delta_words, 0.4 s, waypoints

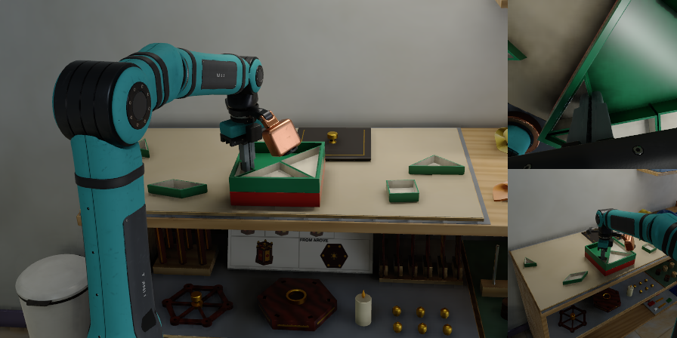R -57 679 1426, 0 100 0, 81 0 59, 2. Camera 1556, -3 43 90, 100 6 0

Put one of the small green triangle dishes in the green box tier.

R right 0 open 15
